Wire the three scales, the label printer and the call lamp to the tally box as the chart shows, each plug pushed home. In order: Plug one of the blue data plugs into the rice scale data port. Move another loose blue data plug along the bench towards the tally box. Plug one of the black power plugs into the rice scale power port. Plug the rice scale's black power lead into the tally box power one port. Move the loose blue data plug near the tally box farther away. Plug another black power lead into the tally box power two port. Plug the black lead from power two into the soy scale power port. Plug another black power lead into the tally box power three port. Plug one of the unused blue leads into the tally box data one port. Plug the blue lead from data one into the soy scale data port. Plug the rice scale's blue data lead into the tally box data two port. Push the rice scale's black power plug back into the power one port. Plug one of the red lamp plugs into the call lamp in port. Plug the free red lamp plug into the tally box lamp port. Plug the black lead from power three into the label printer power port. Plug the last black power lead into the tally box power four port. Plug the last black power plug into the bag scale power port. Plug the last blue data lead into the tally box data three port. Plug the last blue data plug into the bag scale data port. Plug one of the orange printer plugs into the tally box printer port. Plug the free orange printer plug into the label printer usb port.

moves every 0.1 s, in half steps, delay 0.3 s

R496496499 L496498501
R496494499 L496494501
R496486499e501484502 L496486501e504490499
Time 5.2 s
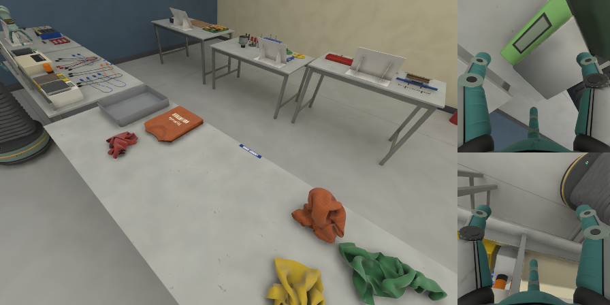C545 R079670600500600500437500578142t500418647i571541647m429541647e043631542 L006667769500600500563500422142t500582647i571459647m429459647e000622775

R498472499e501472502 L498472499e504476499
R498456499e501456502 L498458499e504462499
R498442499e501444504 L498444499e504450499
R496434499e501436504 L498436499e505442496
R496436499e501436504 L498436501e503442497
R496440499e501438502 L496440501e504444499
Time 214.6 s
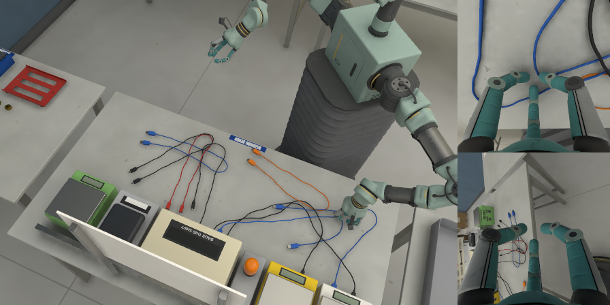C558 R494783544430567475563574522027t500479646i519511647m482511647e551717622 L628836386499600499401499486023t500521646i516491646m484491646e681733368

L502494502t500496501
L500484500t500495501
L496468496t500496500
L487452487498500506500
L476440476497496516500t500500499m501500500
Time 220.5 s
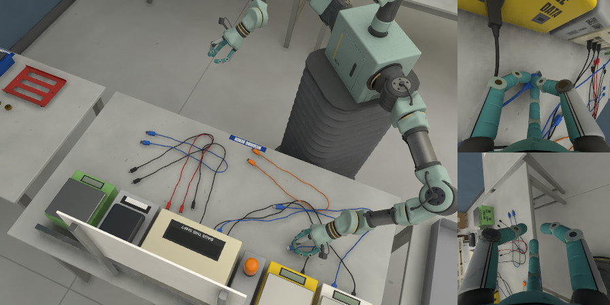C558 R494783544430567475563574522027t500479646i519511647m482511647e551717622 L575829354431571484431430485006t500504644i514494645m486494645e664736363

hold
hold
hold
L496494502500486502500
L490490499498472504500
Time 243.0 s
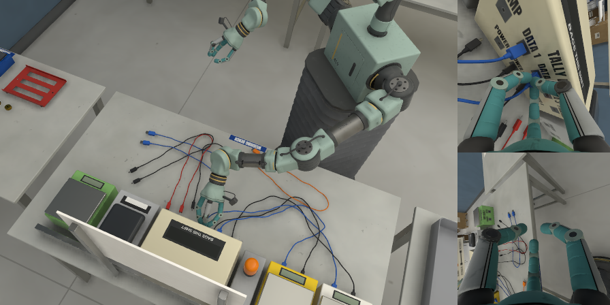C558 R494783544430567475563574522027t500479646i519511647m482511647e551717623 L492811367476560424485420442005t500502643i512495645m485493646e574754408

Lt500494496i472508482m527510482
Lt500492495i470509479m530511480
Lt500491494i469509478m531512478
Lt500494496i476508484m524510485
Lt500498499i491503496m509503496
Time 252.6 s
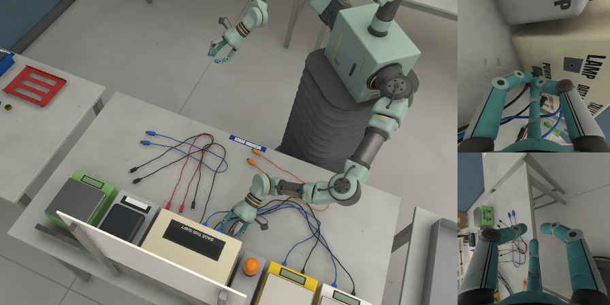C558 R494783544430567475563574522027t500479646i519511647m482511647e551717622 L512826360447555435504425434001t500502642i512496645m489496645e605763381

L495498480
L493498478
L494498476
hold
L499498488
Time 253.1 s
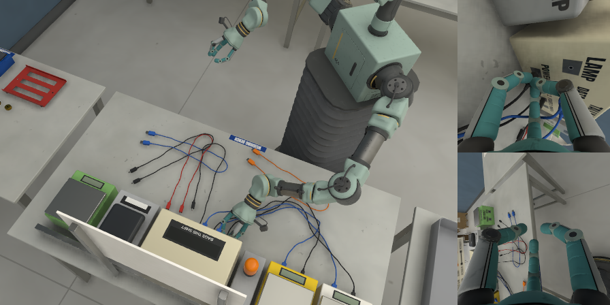C558 R494783545430567475563574522027t500479646i519511647m482511647e551717622 L512826359447555435503425434001t500502641i512496645m489496645e605763381

L500498494
L502498498
L502496500
L502496500
L502496500
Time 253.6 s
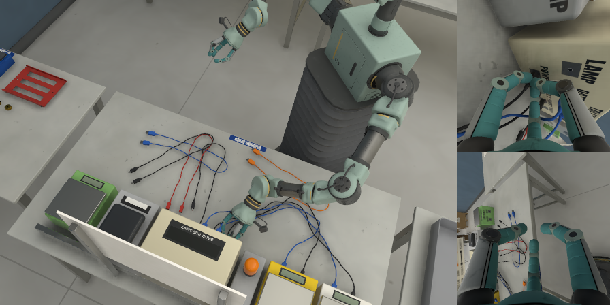C558 R494783544430567475563574522027t500479646i519511647m482511647e551717622 L511826358447555435503425434001t500501641i512496645m489496645e604763381

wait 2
L502496500t500489493i474512482
Lt500496497i481508488m518508489
Lt500509502i495500497m504500497
L504496500t500518505i505494501m494494501
Lt500519505i506492501m492492502
Li506492501m492492502
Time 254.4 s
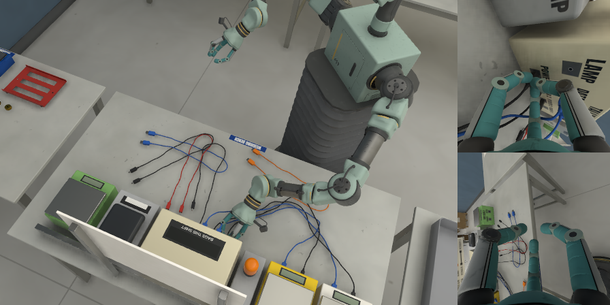C558 R494783544430567475563574522027t500479646i519511647m482511647e551717622 L511827359447554435504425434001t500502642i512496645m489496645e605763381

L502498502t500505501i504496501m493494502
Li501499500
Li500501500
L504496504
L510494507t500502500m499500500
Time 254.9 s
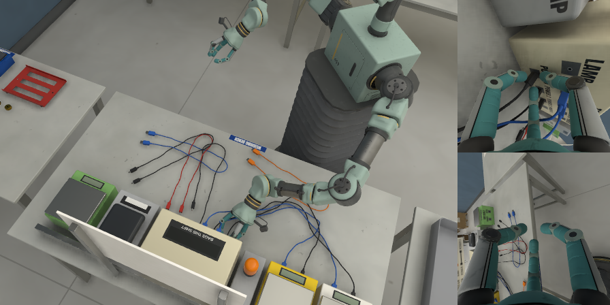C558 R494783544430567475563574522027t500479646i519511647m482511647e551717622 L512826359447554435504425434027t500520646i519488646m481489647e605763381

L522488507m500500499
L538480507t500501500e521486481
L558470508501500492500t500499500m501501500
L577462511499502486500m502501500
L599466519500504476500m502502500
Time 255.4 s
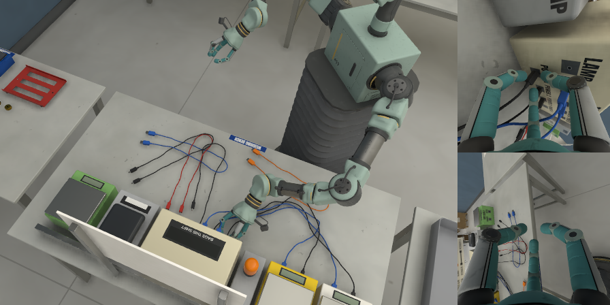C558 R494783544430567475563574522027t500479646i519511647m482511647e551717622 L512826359447554435504425434029t500522646i519489646m479488647e606763380

L614476528500506472500
L621488542500508468500
L619498554500508468500
L608504559500506468500e531490486
L596504557498506472500
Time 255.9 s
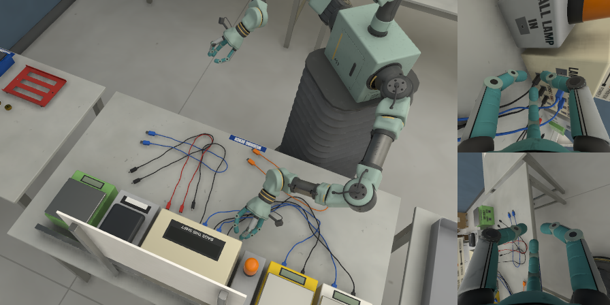C558 R494783544430567475563574522027t500479646i519511647m482511647e551717622 L528820362452559436495425434027t500521646i519489646m481489647e616758373

L579502549498504476500
L563502540497504482500
L542502525499502488500
hold
hold
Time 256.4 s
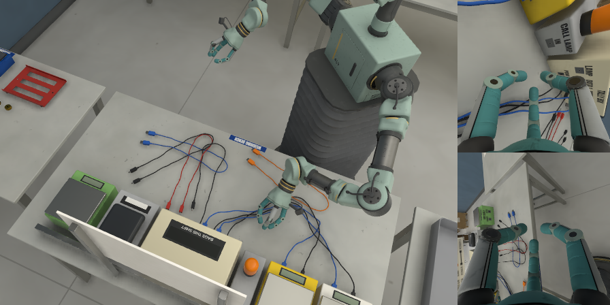C558 R494783544430567475563574522027t500479646i519511647m482511647e551717622 L548821372461568437477427436027t500521646i519489646m481489646e624756369

hold
hold
hold
B502498501
B508492503
B518483506
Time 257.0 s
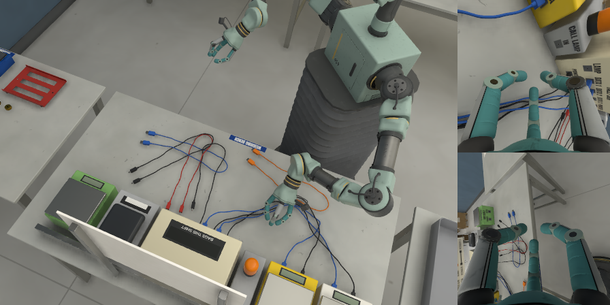C558 R494783544430567475563574522027t500479646i519511647m482511647e551717622 L554821375464569437473428436027t500521646i519489646m481489646e625756369

B527474510
L489498507 B535466513
B541460515
B546457517
B548455518
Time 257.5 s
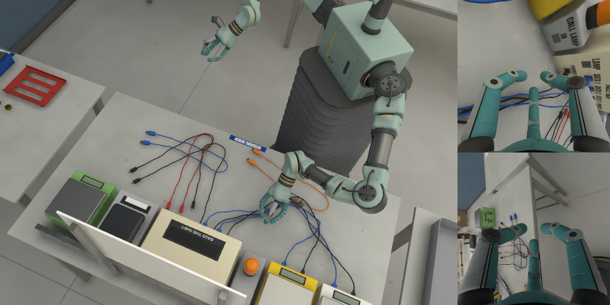C558 R484782545431567474563574524027t500479646i519511647m482511647e541717624 L547821378465569437474428435027t500521646i519489646m481489646e619756373

B548455518
B546456517
B542460515
B536466513
B528473510
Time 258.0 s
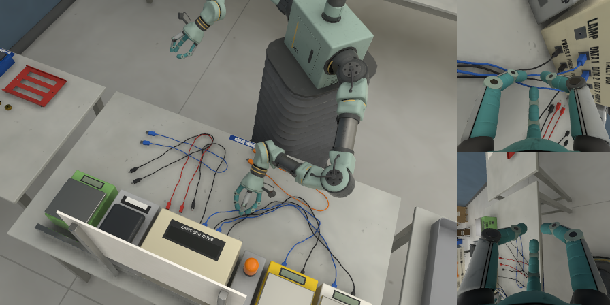C558 R450783549433567469561574528027t500479646i519511647m482511647e504717631 L523821386470569434478428434027t500521646i519489646m481489646e598756384

B519481507
B509491504
B505495503
B509490504
B517479508
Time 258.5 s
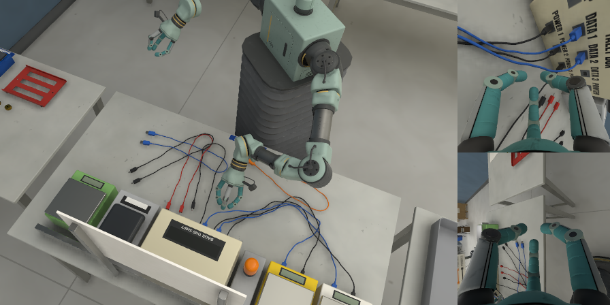C558 R429784550434568467561574530027t500479646i519511647m482511647e478717635 L508821390472569433480428433027t500521646i519489646m481489646e582756392

B526469511
B533461514
B539455516
B542451518
B543450519
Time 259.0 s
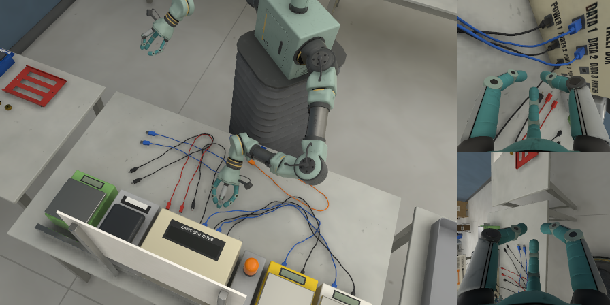C558 R419782550434567465559574532027t500479646i519511647m482511647e465717636 L502821393473569433483428433027t500521646i519489646m481489646e574756396

B542451519
B540454518
B536458516
B530464514
B523472510
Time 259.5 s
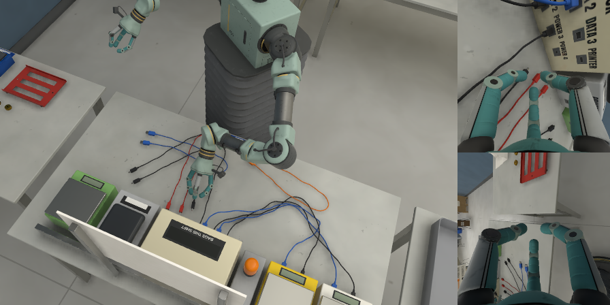C558 R385783553437567461557574535027t500479646i519511647m482511647e429717641 L480821401478569431487428432027t500521646i519489646m481489646e553756408

B515482507
hold
hold
hold
hold
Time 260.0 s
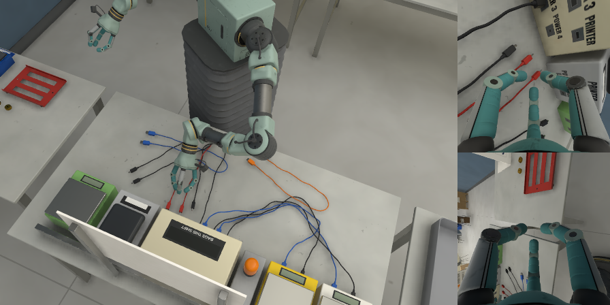C558 R366784553439568458556574537027t500479646i519511647m482511647e404717643 L466821405481569430489428432027t500521646i519489646m481489646e539756416

hold
hold
hold
hold
hold
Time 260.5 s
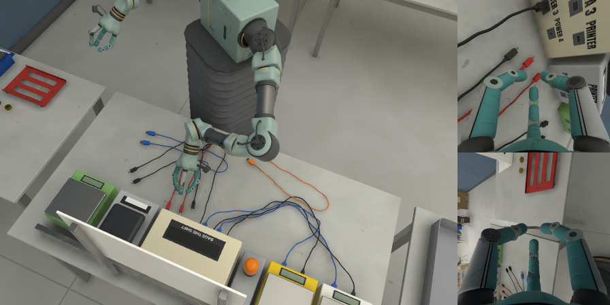C558 R368783552439567458556574538027t500479646i519511647m482511647e403717642 L468822404481569430490428431027t500521646i519489646m481489646e538756416

hold
hold
hold
hold
hold
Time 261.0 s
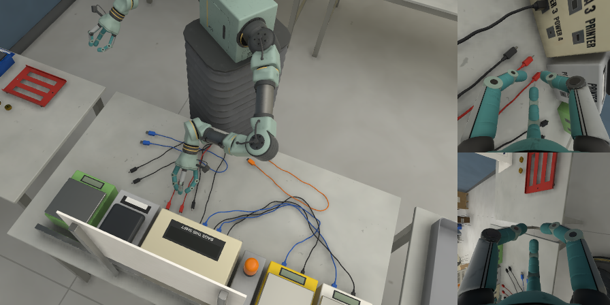C558 R367783552439567458556574538027t500479646i519511647m482511647e403717643 L467821404481569430490428431027t500521646i519489646m481489646e538756416

L512504505500502496500
L519512509501504492500
L525518510501506490500
L521516509501506490500
L516512507
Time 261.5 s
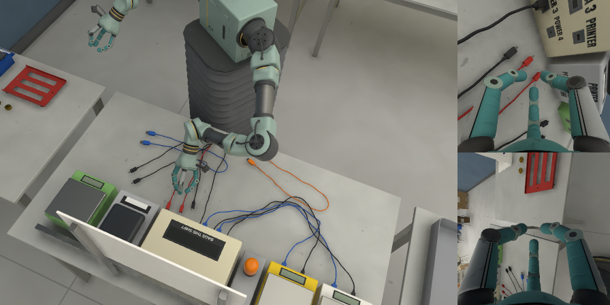C558 R367783552439567458556574538027t500479646i519511647m482511647e403717643 L468822404481569430489428431027t500521646i519489646m481489646e538756416

hold
hold
L502498500
hold
hold
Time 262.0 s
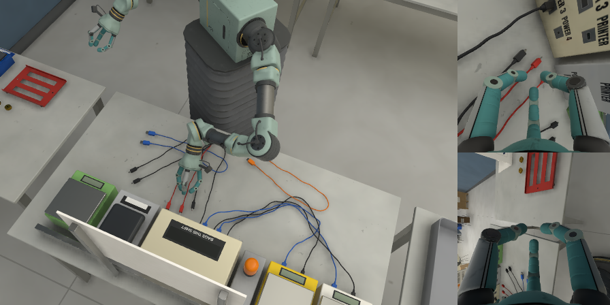C558 R367783552439567458556574538027t500479646i519511647m482511647e403717643 L471825406483571431483429432027t500521646i519489646m481489646e539757416

L497502486500498500500
L494510472
L489518455502496500500
L487528447502496500500
L488534445502496500500
L489536449
L495534462500498500500
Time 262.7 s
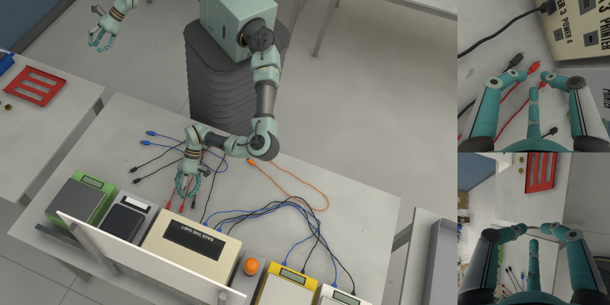C558 R367783552439567458556574538027t500479646i519511647m482511647e403717643 L470827401484571431484430431027t500521646i519489646m481489646e539757416

L498530474
L501520486
Li501496501
Lt500495500i497497502m504502500
hold
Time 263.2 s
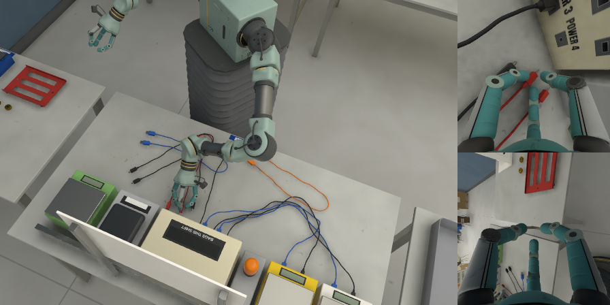C558 R367783553439567458556574537027t500479646i519511647m482511647e403717643 L468833393486571431485430431025t500521646i517494645m481489646e537758417

Lt500495500i498499502m504502500
Lt500495500i496501500m504501500
Lt500495500i496501500
Lt500495500i500499500m500498500
Lt500495500
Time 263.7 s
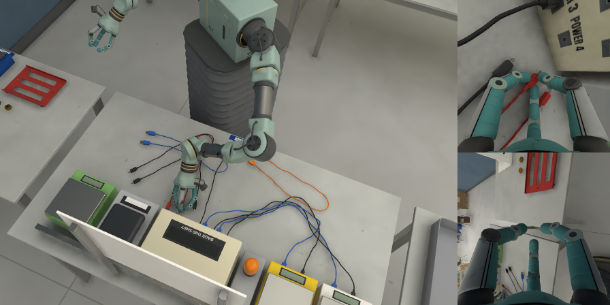C558 R367783552439567458556574538027t500479646i519511647m482511647e403717642 L468835392486571431485430430015t500516646i513493646m485493646e536759417

Lt500495500
Lt500495500
Lt500497498i494502498m505501499
Lt500496497i492504496m507503497
Lt500495497i491505496m508504497
L502494502i491504496m509504496
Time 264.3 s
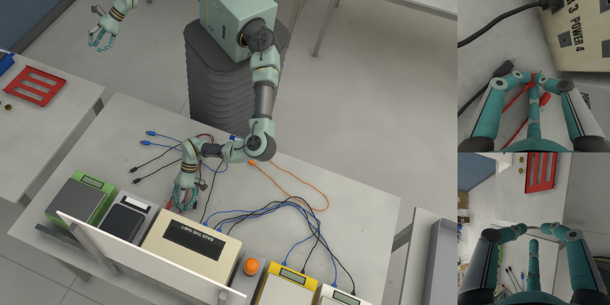C558 R367783552439567458556574538027t500479646i519511647m482511647e403717643 L468835392486571431485430431011t500508647i513493646m485492646e537759417

L502482502t500494497i490504496
L502468504t500493496i489505495m510504495
L502452506i488505494m512505494
L501444510t500494497i487506493m513506493
L503444512i486506492m515506492
L503456512t500493497i485507491
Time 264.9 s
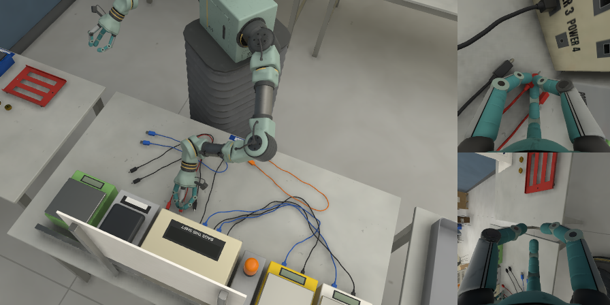C558 R367783552439567458556574538027t500479646i519511647m482511647e403717643 L468833392486571431485430430006t500506645i511495646m487494646e537758417

L501472508t500493496i483507490m517507491
Li482507489m518507490
Lt500492495i481508488m519508489
Lt500491495i480508488m520508489
Li479508487m521508488
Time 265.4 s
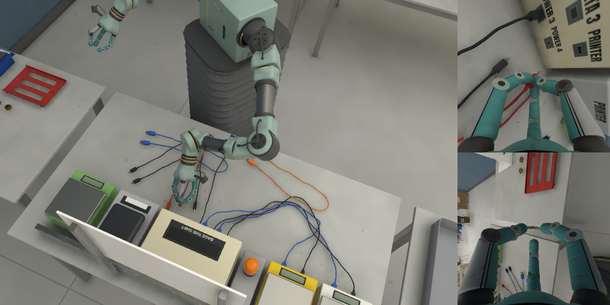C558 R367783552439567458556574538027t500479646i519511647m482511647e403717643 L468824394485571431485430430004t500505645i511495646m487494646e539755416

L506496502t500490495i478509486m522509487
L516488503t500490494i477509485m523509486
L532480506498502500500
L554470508498504500500
L573464511496504500500
L599462513496506502500
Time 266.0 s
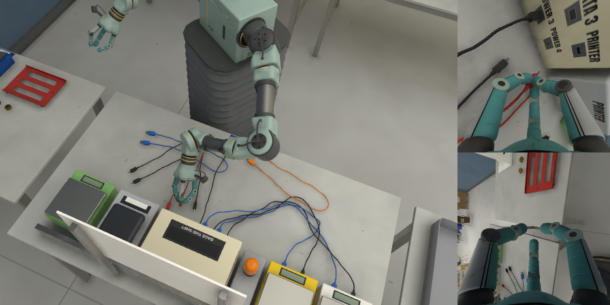C558 R367783552439567458556574538027t500479646i519511647m482511647e403717643 L468824394486571431485430430004t500504644i510495646m487494646e539754415

L617464514494506502500
L630466505494508502500
L635468493494508502500t500491495i476508484m524508485
L636472477494508502500
L633476461494508502500
